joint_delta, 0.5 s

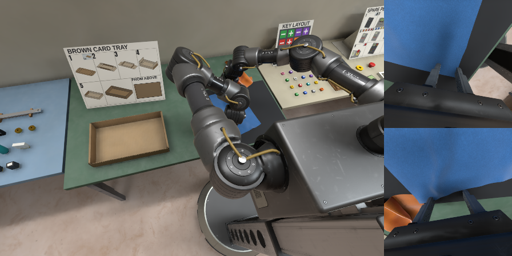R joints 86 -13 -124 52 -54 4 -28, 629 30 801, 24 4 -97, -17 99 0, 70. L joints 86 10 -121 126 -66 -21 127, 333 114 796, 0 0 -100, -97 -25 0, 36. Torso joints 732. Base. Camera -11 393 1606, 46 -15 -88, -22 -97 4

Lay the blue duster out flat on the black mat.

R547535553578439496578494 L499500500498500500499500 B500500500
